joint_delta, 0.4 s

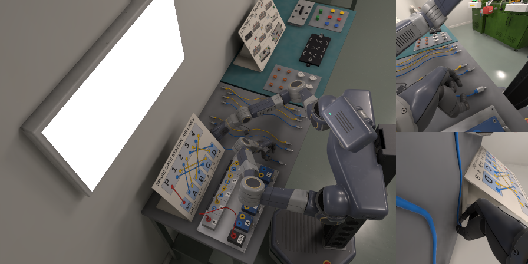R joints 64 64 -97 86 64 -18 -66, 633 -261 12, 79 -24 -57, 31 95 2, 0, tips 15 35 124, 16 56 125, 6 44 68, -9 40 60, -21 39 54. L joints -9 94 -116 69 -26 61 128, 293 -154 36, -43 18 -88, 38 92 0, 8, tips 18 -30 106, 18 -64 108, 6 -43 74, -10 -40 66, -22 -39 60. Torso joints 544. Base. Camera 369 759 1633, 16 -53 -83, -98 -14 -11

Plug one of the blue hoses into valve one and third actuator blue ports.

R503510512515498483512500t501506498i501494498m500500499r499502499l500501499 L500500500501500500500501t500500500i500500500m500500500r500500499l500500500 B500500500
